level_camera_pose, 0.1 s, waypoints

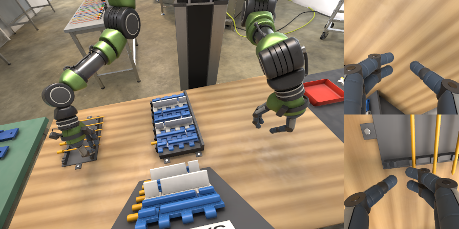R -365 522 296, -1 100 9, -16 -9 98, 13, tips 0 -16 146, 12 14 147, -12 15 146. L 269 454 302, -7 100 6, 76 9 -64, 25, tips 0 22 145, 12 -20 146, -12 -21 147. Base. Camera 576, -8 77 64, 100 10 0
R409631324499600509484491598013t500500500i500500500m500500500 L567614326493600506576509436025t500500500i500500500m500500500 B500500500

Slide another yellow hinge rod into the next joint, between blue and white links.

R391631326499600509485491598013 L567613326493600506576509436025
